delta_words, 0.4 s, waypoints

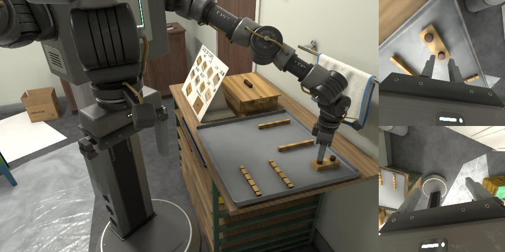R -108 287 346, 0 100 0, -70 0 -72, 110. L 439 646 795, 0 100 0, -51 0 -86, 33. Base. Camera 718, -3 53 85, 100 7 0

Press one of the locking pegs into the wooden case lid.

R right 0 L down 5 tipaway 0 B500500500
